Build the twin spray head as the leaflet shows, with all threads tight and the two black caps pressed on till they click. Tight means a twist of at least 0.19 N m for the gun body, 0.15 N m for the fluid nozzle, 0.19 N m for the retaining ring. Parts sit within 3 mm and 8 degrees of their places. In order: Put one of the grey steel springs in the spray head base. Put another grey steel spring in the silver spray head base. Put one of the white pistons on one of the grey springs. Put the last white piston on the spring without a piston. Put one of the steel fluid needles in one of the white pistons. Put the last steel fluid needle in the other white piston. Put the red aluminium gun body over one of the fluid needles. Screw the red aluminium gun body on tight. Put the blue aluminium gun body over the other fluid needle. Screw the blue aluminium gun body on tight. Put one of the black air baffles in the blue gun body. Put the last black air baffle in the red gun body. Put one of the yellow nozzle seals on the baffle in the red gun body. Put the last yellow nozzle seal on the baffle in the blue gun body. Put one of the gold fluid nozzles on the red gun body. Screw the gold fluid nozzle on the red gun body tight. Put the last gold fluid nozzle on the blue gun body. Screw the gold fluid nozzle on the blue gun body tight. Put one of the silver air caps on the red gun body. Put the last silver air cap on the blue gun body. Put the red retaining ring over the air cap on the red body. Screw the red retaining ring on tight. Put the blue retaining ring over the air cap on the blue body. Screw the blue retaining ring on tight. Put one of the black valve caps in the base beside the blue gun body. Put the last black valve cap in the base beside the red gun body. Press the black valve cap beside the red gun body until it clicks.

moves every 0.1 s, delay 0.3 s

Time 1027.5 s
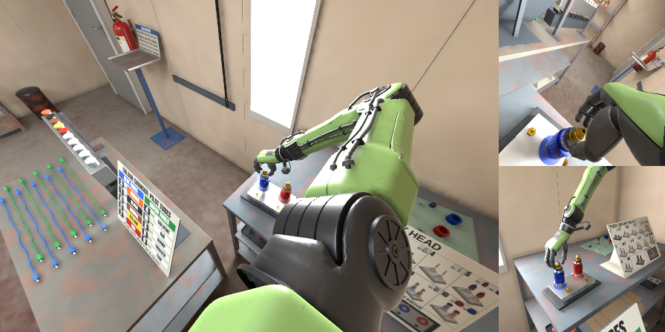C550 R518665379502600507411499546032t515523624i524571626m506571626r490540566e574561335 E448550

hold
Rt500505500i500494500m500494500
hold
Ri500494500m500494500
Rt500504500i500494500m500494500
Rt500504500i500494500m500494500
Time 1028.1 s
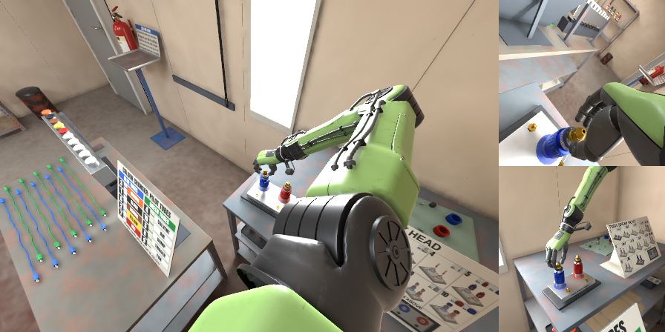C550 R518665379502599511407498536030t515524624i524569626m506569626r490540566e574561335 E448550

Rt500504500i500494500m500494500
Rt500499500i499494500m500494500
Ri499494500m500499499
Rt500506499i499498499m500497498
Rt501512497i499497498m500496497r500501498
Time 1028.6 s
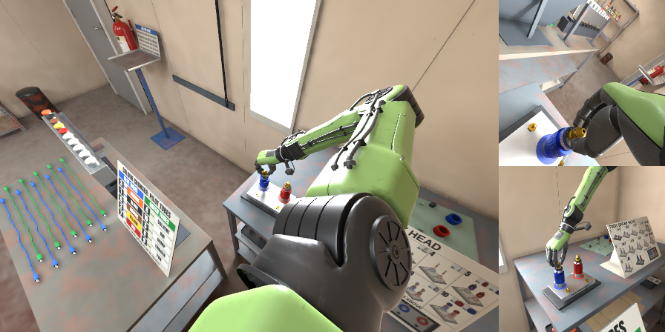C550 R518665379502599511407498536015t515529625i524559626m506560626r490540566e574561335 E448550

R501500500499503500500t501512497r500500497
R500500500496509501500t500509498r500500497
R499500501494513502500r500500497
R499500501494515502500t501507498r500500497
R500500501495516502500t502508498r500500497
